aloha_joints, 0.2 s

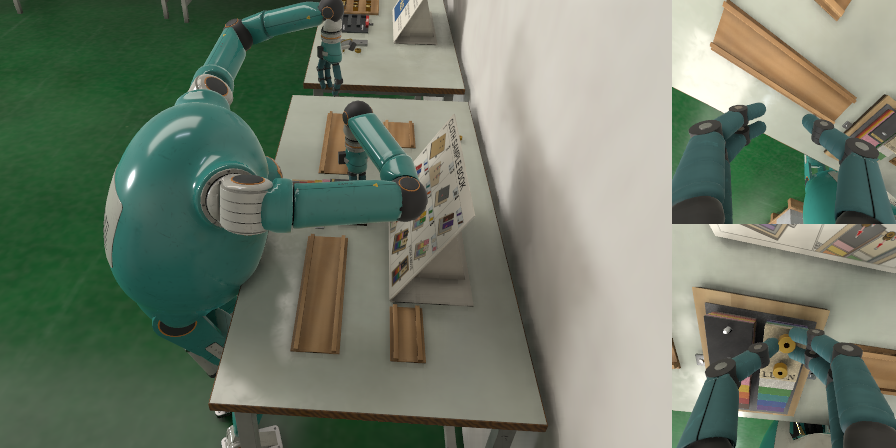R joints 100 35 -65 109 87 -98 -165, 392 10 914, 0 0 -100, -18 -98 0, 8, tips 0 -13 144, 12 14 146, -12 12 146. L joints 80 89 -35 102 -79 109 -46, 450 380 1042, 0 0 -100, 13 -99 0, 40, tips 0 29 145, 12 -28 146, -12 -28 146. Torso joints 430. Base. Camera -58 -1113 1813, 26 72 -64, 94 -33 1
[1.392, 1.557, -0.614, 1.784, -1.371, 1.898, -0.801, 0.32, 0.000, 0.029, 0.145, 0.012, -0.028, 0.146, -0.012, -0.028, 0.146, 1.739, 0.610, -1.132, 1.905, 1.523, -1.706, -2.883, 0.07, 0.000, -0.013, 0.144, 0.012, 0.014, 0.146, -0.012, 0.012, 0.146, 0.430, 0.000, 0.000, 0.000]

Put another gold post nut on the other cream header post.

[1.392, 1.557, -0.614, 1.784, -1.371, 1.898, -0.801, 0.31, 0.000, 0.029, 0.146, 0.012, -0.027, 0.146, -0.012, -0.028, 0.146, 1.737, 0.609, -1.133, 1.905, 1.521, -1.705, -2.883, 0.00, 0.000, -0.005, 0.141, 0.012, 0.006, 0.143, -0.012, 0.005, 0.144, 0.430, 0.000, 0.000, 0.000]
